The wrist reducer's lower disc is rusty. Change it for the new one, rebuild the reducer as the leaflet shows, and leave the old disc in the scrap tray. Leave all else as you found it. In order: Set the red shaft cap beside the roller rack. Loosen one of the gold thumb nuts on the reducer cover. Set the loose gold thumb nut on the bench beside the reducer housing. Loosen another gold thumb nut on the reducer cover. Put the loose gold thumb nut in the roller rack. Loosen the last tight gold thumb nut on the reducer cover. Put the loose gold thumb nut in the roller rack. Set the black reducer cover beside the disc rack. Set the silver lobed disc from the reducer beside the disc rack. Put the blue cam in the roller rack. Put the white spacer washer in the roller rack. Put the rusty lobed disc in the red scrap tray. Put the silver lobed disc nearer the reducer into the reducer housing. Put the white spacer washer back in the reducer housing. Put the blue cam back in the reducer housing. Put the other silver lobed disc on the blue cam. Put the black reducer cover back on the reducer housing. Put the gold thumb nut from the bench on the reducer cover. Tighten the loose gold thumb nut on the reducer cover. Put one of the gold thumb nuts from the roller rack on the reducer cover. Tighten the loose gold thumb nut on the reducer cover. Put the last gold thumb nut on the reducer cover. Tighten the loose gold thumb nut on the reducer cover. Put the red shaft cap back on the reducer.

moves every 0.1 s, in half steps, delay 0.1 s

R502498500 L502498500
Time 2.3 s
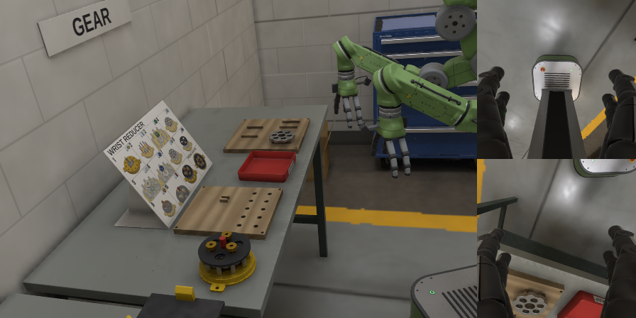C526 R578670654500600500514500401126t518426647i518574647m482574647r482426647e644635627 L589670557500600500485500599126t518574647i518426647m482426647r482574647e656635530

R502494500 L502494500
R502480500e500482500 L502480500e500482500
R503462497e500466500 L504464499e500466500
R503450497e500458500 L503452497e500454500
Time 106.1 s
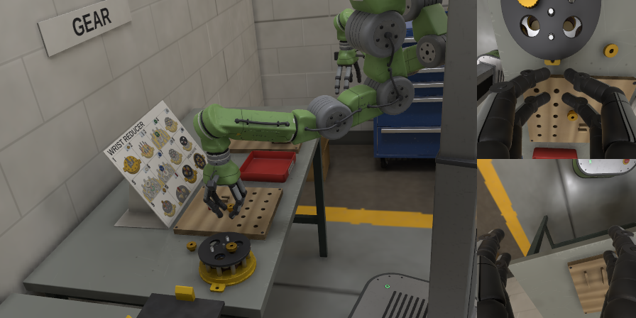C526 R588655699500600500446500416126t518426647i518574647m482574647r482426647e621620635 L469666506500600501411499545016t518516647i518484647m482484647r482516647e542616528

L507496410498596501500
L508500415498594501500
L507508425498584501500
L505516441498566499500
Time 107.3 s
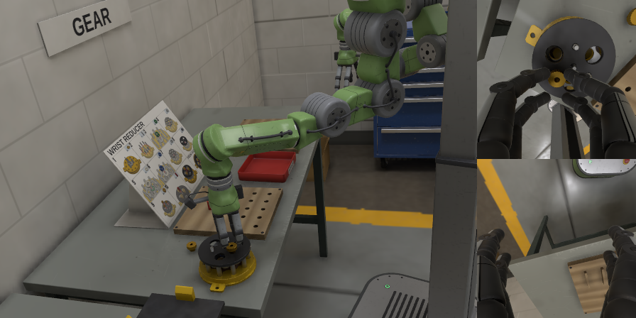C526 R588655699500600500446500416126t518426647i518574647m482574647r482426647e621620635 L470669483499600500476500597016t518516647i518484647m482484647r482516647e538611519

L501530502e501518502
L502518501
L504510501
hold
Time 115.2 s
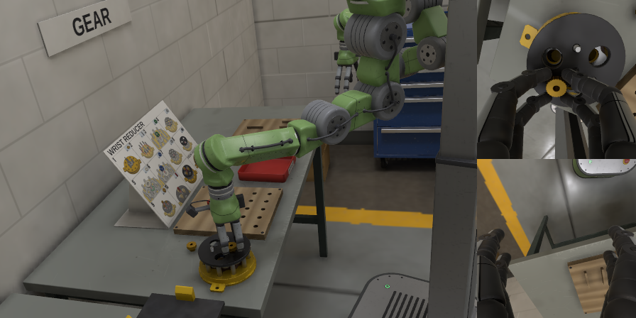C526 R588655699500600500446500416126t518426647i518574647m482574647r482426647e621621635 L470675484500600500481500598010t518512646i518487646m482488647r482512647e538616520

Lt500495500i500505500m500505500r500494500e504476501
Lt500495500i500505500m500505500r500494500
Lt500495500i500500499m500506500r500500499
Lt500496498i500506497m500506497r500493497
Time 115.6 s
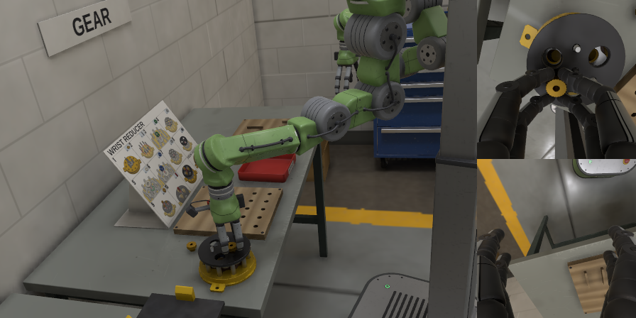C526 R588655699500600500446500416126t518426647i518574647m482574647r482426647e621621635 L470675484500600500481500598003t519508647i518490647m482491648r482508648e538613520

Lt500492495i500512494m500512493r500487493
Lt500489493i500518492m500517490r500482491
Lt500488494i500518492m500518491r500482491
Li500516493r500483492
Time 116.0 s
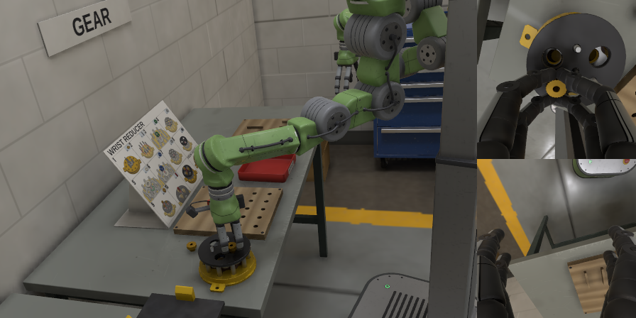C526 R588655699500600500446500416126t518426647i518574647m482574647r482426647e621621635 L470675483500600500481500598000t519506645i518493645m482494646r482506646e538613520

hold
Lt499493497i500510496m500512495r500488495
L504496501500492500500
L504496501500454500500i500511496
L504496501500412500500t499493497
L504496501500392500500t499492497i500513495m500514494r500487494
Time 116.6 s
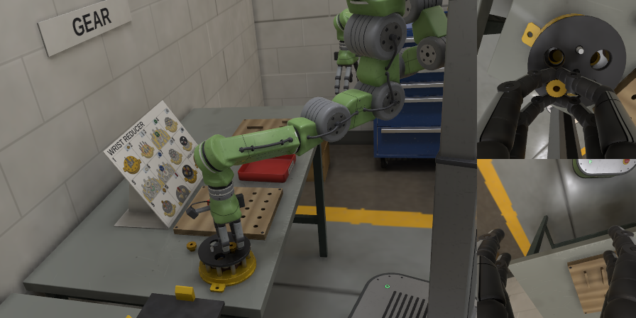C526 R588655699500600500446500416126t518426647i518574647m482574647r482426647e621621635 L470675483500600500457500590000t519506646i518493646m482493647r482506646e538615520

L504498501499390502500t499491496i500514494m500516493r500485493
L504498501499390502500t499489495i500515492m500517491r500483492e500512500
L502498501500390500500
L502498501500390500500
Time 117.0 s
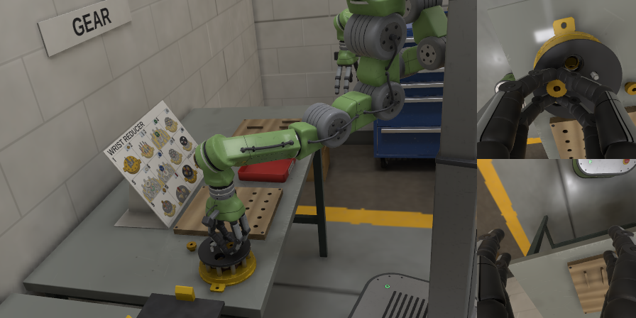C526 R588655699500600500446500416126t518426647i518574647m482574647r482426647e621621635 L470675483500600500404500529000t519506646i518494646m482494647r482506646e539618520

L502496501500388500500
L502496501500388500500
L502498501500390500500
L502496501500390500500
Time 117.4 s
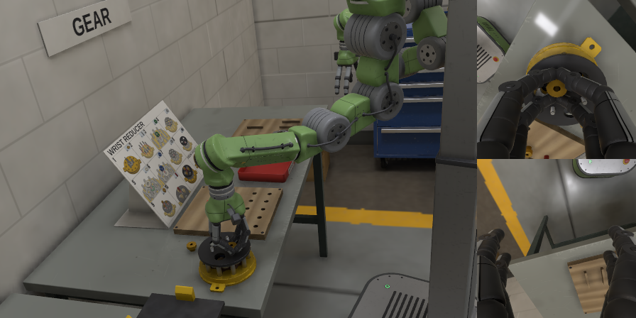C526 R588655699500600500446500416126t518426647i518574647m482574647r482426647e621621635 L470675484500600500410500456000t519505646i518494646m482494646r482505646e538621520

L502496499500390500500
L502498499500390500500
L504498499500390500500
L504496501500390500500
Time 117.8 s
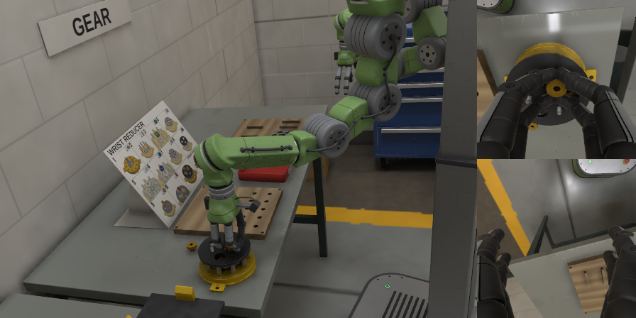C526 R588655699500600500446500416126t518426647i518574647m482574647r482426647e621621635 L470675484500600500484500401000t519505646i518494646m482494646r482505646e538626519

L504496499500390500500
L504496499500388500500
L504496501500390500500
L504496501500390500500
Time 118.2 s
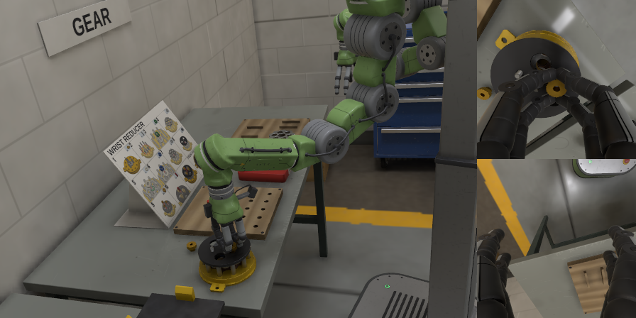C526 R588655699500600500446500416126t518426647i518574647m482574647r482426647e621621635 L470675484500600500555500416000t519505646i518494646m482493647r482505646e537629519

L504496501501390502500
L504496501499390502500
L504496501500390500500e494508498
L504496501500390500500
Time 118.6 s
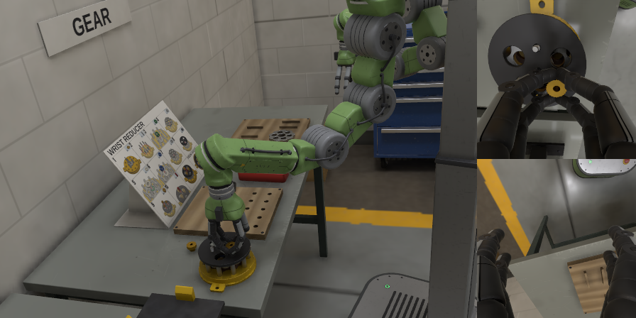C526 R588655698500600500446500416126t518426647i518574647m482574647r482426647e621621635 L470675483500600500599500485000t519505646i518494646m482493647r482505646e536632519

L504496501500390500500
L504496501500388500500
L504496501500396500500
L504496501499436502500
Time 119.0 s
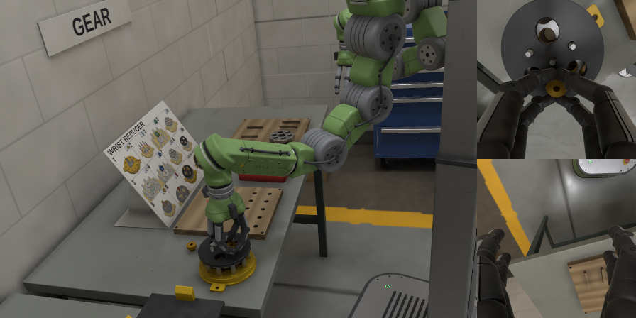C526 R588655699500600500446500416126t518426647i518574647m482574647r482426647e621621635 L470675483500600500570500571000t519505646i518494646m482493647r482505646e535635518

hold
hold
L504498501500500500500
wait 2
L504496501i500515493
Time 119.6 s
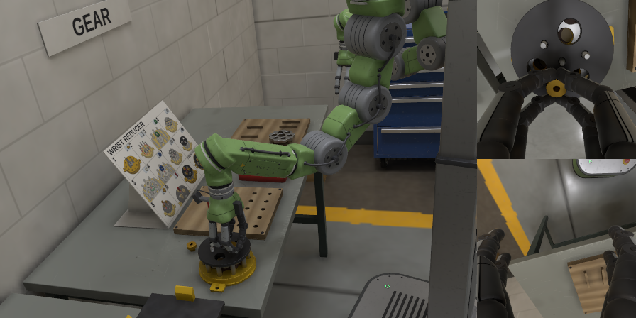C526 R588655699500600500446500416126t518426647i518574647m482574647r482426647e621621635 L470675483500600500555500583000t519505646i518494646m482493647r482505646e535636518

L504494501502508501500t499495497i500510495m500511494r500490495
L504486501502548501500t499503499i500499499m500500498r500501498
L504480501500590500500t499509500i500492500m500493500r500509500
L504480501499608502500t499510501i500492500m500492500r500510500
